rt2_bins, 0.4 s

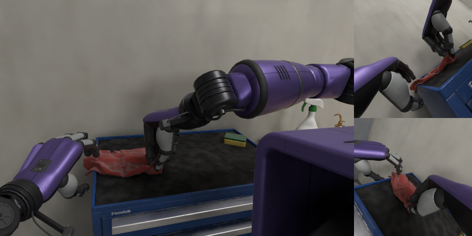R 669 393 48, 16 6 -99, 93 34 17, 0, tips 26 73 218, 37 94 221, 7 89 221, -22 88 213, -48 91 191. L 727 608 13, 71 -32 -63, -57 25 -78, 84, tips 26 -27 217, 37 -137 219, 7 -138 219, -22 -138 213, -48 -142 191. Camera 12 541 431, 90 -29 -32, -29 -96 5

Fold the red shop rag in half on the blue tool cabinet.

0 128 128 128 128 128 128 255 128 128 128 128 128 128 128 128 128 128 128 128 128 128 128 140 121 128 128 128 135 128 128 128 128 128 128 128 128 128 128 128 128 128 128 128 128
